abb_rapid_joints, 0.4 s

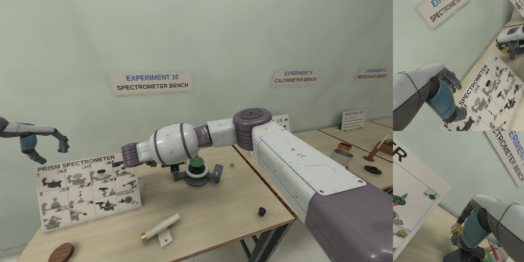R joints 101 9 -106 94 35 -87 93, 746 135 1050, 26 -21 -94, 96 -2 28, 15, tips 22 32 153, 24 79 155, 9 56 79. L joints 51 68 -17 99 78 -80 -3, 663 517 1207, 0 1 -100, -94 34 0, 52, tips 21 -22 153, 33 -94 154, 9 -95 154. Torso joints 549. Base. Head -9 29. Camera 145 -13 1556, 87 -13 -48, -15 -99 0
T_ROB_R: MoveAbsJ [101.4,9.4,-105.7,93.8,35.4,-87.0,93.1], vmax, fine, tool0;
T_ROB_R: g_MoveTo 15.4;
T_ROB_R: Set_thumb [22.3,31.8,152.9];
T_ROB_R: Set_index [23.9,79.1,155.1];
T_ROB_R: Set_middle [9.0,56.1,78.7];
T_ROB_L: MoveAbsJ [51.3,67.9,-16.5,98.7,77.5,-80.0,-3.4], vmax, fine, tool0;
T_ROB_L: g_MoveTo 51.9;
T_ROB_L: Set_thumb [21.4,-21.9,153.1];
T_ROB_L: Set_index [33.3,-93.8,154.3];
T_ROB_L: Set_middle [9.0,-94.5,154.2];
Set_torso [549.0];
Set_base [0.0,0.0,0.0];
Set_head [-8.6,28.8];

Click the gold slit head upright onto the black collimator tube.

T_ROB_R: MoveAbsJ [100.1,5.4,-109.1,89.6,34.5,-88.1,90.2], vmax, fine, tool0;
T_ROB_R: g_MoveTo 0.1;
T_ROB_R: Set_thumb [25.2,55.3,146.1];
T_ROB_R: Set_index [27.2,56.1,147.5];
T_ROB_R: Set_middle [9.0,56.2,78.7];
T_ROB_L: MoveAbsJ [51.0,68.0,-16.5,98.8,77.6,-79.8,-3.4], vmax, fine, tool0;
T_ROB_L: g_MoveTo 52.4;
T_ROB_L: Set_thumb [21.1,-21.3,152.9];
T_ROB_L: Set_middle [9.3,-95.1,154.4];
Set_head [-8.7,28.8];
